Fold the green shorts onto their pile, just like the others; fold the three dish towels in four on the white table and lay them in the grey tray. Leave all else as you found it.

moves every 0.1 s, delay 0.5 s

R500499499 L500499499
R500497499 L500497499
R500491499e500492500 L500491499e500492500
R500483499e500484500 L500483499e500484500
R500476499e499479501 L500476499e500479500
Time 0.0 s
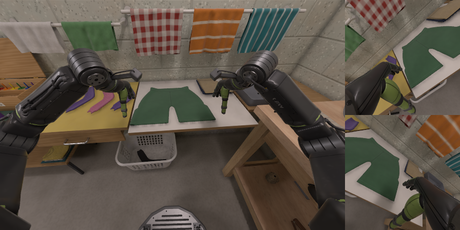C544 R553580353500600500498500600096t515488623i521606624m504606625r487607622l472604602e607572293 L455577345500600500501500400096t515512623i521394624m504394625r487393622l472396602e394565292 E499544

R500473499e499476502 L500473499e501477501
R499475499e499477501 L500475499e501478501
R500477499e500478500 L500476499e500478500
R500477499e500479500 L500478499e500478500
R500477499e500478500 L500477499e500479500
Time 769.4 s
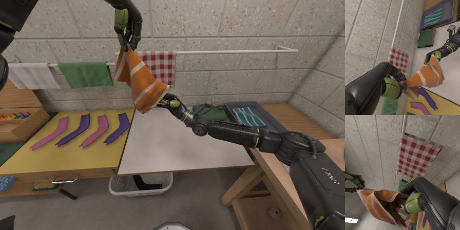C540 R484564355409462485486496599000t515544622i522556625m504555624r488552622l473554609e594576300 L465519352470595508443489418000t516457622i522442626m505441624r487447621l472446610e416515295 E500540

R503486505504502487500 L486501506499497494500
R504486505504502487500 L487501505499497494500
R506485504504503486500e503481499 L489502505498497493500
R506484503504503486500e502482497 L491503504498497493500
R507484501503502486500e503479498 L493503503499497493500e497504501
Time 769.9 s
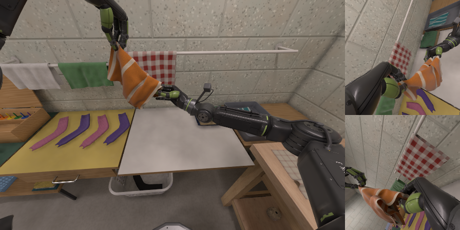C540 R484559360402485486487493599000t515544622i522556625m504555624r488552622l473554609e596565301 L456519357480598504447492416000t516457622i522442626m505441624r487447621l472446610e412518294 E500540

R507483499503501486500e503477497 L494503502499497493500e494504499
R509483498504501486500e503479496 L496504501499498493500
R510483497504502486500 L498504499498498493500
R511484497503502487500 L500505499498497493500
R512483496503501487500 L503505498499497493500
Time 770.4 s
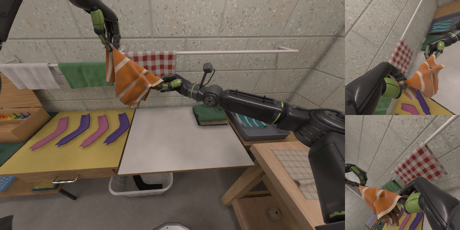C540 R486553363401511490489489599000t515544622i522556625m504555624r488552622l473554609e598554300 L449521361492600500450496413000t516457622i522442626m505441624r487447621l472446610e408521294 E500540

R513483495503501487500 L505506496499498494500
R514483494503501487500 L506506495499498494500
R514483492503501487500 L508505494499498493500
R514483492502501488500 L509505493499498493500
R515483491502501488500 L511505491499498493500
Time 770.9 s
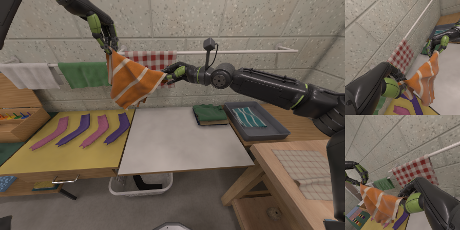C540 R492545364407536495489486598000t515544622i522556625m504555624r488552622l473554609e600542298 L448523362505600497454500411000t516457622i522442626m505441624r487447621l472446610e405524293 E500540

R515483490502501488500 L512505490499498493500
R515484489502501489500 L513505490499498494500
R515484488502500490500 L514505489499498494500
R515485488501500490500 L515504489499498494500
R515486488501501490500 L515504489499498494500
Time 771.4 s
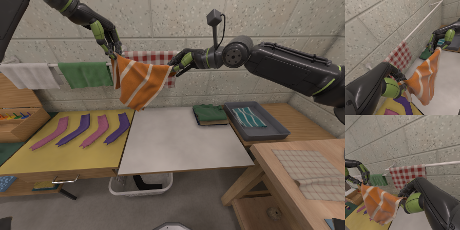C540 R499538361418557498487484598000t515545622i522556625m504555624r488552622l473554609e602533294 L452527360518598495458503409000t516457622i522442626m505441624r487447621l472446610e400529293 E500540

R514486487501500491500e502487491 L515504488500499495500
R513487486501500491500e502488491 L515504488500499495500
R513487487501500492500e501489492 L515504488499499495500
R512489488500500492500 L514503488499499496500
R512490489500500493500 L514503488500499496500
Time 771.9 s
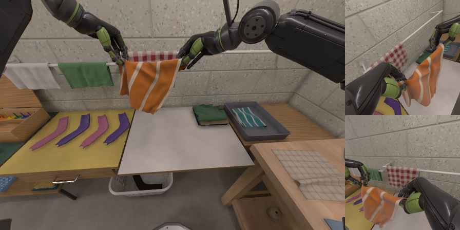C540 R508530356431573501485484598000t515545621i522556625m504555624r488552622l473554609e603526289 L459530355529595494462506408000t516457622i522442626m505441624r487447621l472446610e396534292 E500540

R510490488500500494500 L513503489500499496500
R509491489501500495500 L512502490500499497500e497502498
R508492490501500495500 L511501491500499497500e498499498
R506495492500500496500 L507500493
R503497496 L503500496
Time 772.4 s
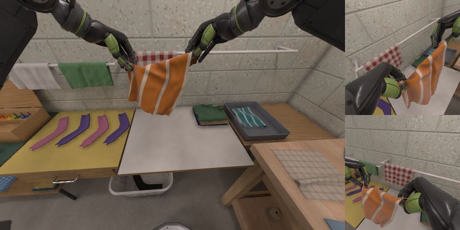C540 R515524350444583503483485597000t515545621i522556625m504555624r488552622l473554609e605519284 L467532349538592494465508407000t516457622i522442626m505441624r487447621l472446610e394537291 E500540

hold
hold
hold
hold
hold
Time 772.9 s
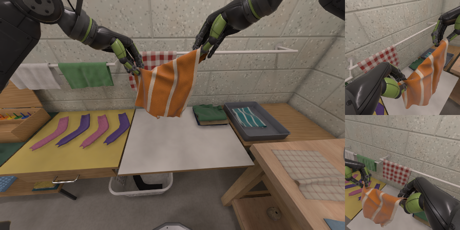C540 R520521345452588503482486597000t515545621i522556625m504555624r488552622l473554609e605517281 L473534345543590495467510406000t516457622i522442626m505441624r487447621l472446610e392538290 E500540

hold
R501499498
hold
R500499498
hold
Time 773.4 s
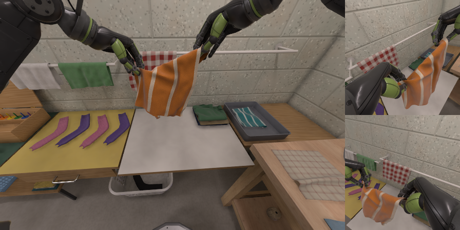C540 R520521345452588503482486597000t515545621i522556625m504555624r488552622l473554609e605516281 L474534345543590495467510406000t516457622i522442626m505441624r487447621l472446610e393538290 E500540

hold
Lt501488495i498511496m500504499r500498500l500498500
Lt500500499i499503498m500499500r500493500l500494500
Lt499511502i499495500m499496501r500492500l500491500
Lt499513502i500493500m499495501r500491500
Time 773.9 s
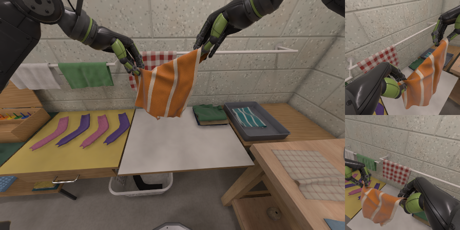C540 R520521345452588503482486597000t515545621i522556625m504555624r488552622l473554609e605516281 L473534345543590495467510406000t516457622i522442626m505441624r487447621l472446610e393538290 E500540

Lt500513502i500492501r500494500l500493500
Lt500506501i500497500m500498500r500496500
hold
Li500499500m500499500r500498500l500498500
Lt500507500i500493500m500492500r500492500l500492500
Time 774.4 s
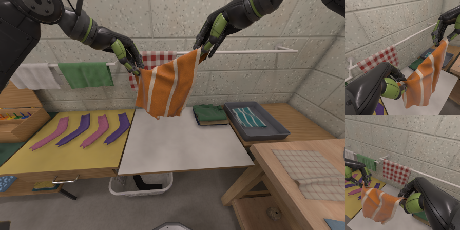C540 R520521345452588503482486597000t515545621i522556625m504555624r488552622l473554609e605516281 L473534345543590495467510406005t515460623i521442625m504439625r487442621l472440610e393538290 E500540

Li500493500
hold
hold
hold
Li500499500
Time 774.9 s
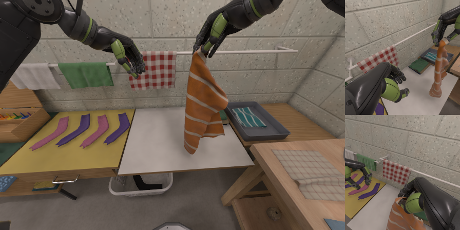C540 R520521345452588503482486597000t515545621i522556625m504555624r488552622l473554609e605516281 L473534345543590495467510406021t515472625i521435625m504436625r487435621l472433610e393538290 E500540

L498496499t500505500i500495500m500495500r500495500l500495500
L494493499t500501500i500499500m500499500r500499500l500499500
L488488499t500506500i500494500m500494500r500494500l501494500
L482484499
L478480499
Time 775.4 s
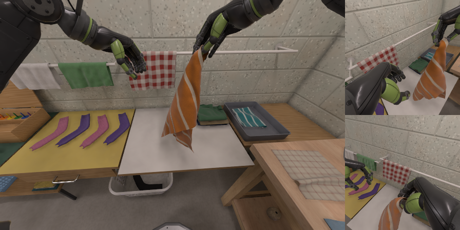C540 R520521345452588503482486597000t515545621i522556625m504555624r488552622l473554609e605516281 L473534345543590495467510406035t515478625i521429625m504428625r487427621l472426610e393538290 E500540

L477479499
L478480499
L481482499
L488487499
hold
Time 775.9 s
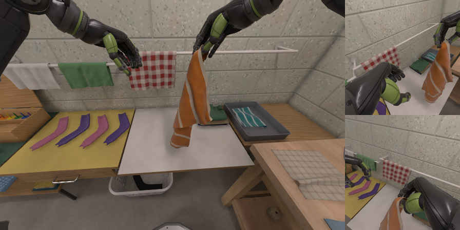C540 R520521345452588503482486597000t515545621i522556625m504555624r488552622l473554609e605516281 L469530345543590494467510406047t515484625i521423625m504422626r487422621l473419610e392537289 E500540

L500499499500500500500
hold
hold
hold
hold
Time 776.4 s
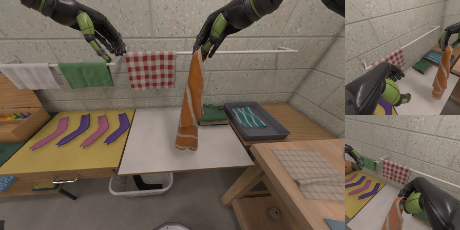C540 R520521345452588503482486597000t515545621i522556625m504555624r488552622l473554609e605516281 L458521345543590495467510406049t515485625i521421625m504421626r487421621l473418610e391534287 E500540

hold
hold
hold
hold
hold
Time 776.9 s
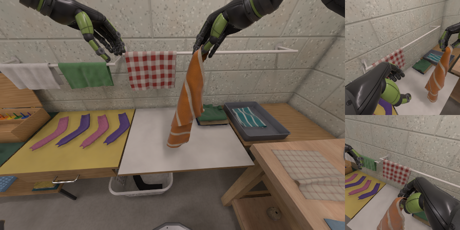C540 R520521345452588503482486597000t515545621i522556625m504555624r488552622l473554609e605516281 L458521345543590495467510406049t515485625i521421625m504421626r487421621l473418610e391534287 E500540

hold
hold
hold
hold
hold
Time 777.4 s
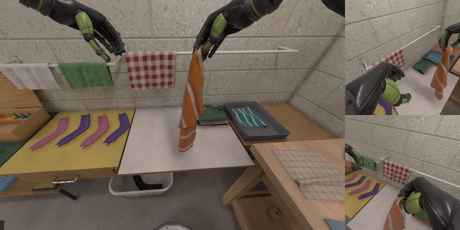C540 R520521345452588503482486597000t515545621i522556625m504555624r488552622l473554609e605516281 L458521345543590495467510406049t515485625i521421625m504421626r487421621l473418610e391534287 E500540

hold
hold
hold
hold
hold
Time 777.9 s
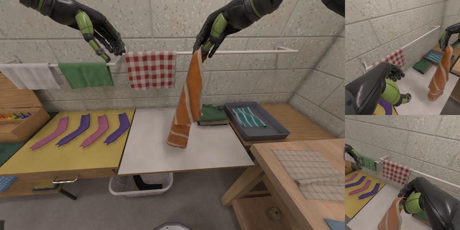C540 R520521345452588503482486597000t515545621i522556625m504555624r488552622l473554609e605516281 L458521345543590495467510406049t515485625i521421625m504421626r487421621l473418610e391534287 E500540

hold
hold
hold
hold
hold
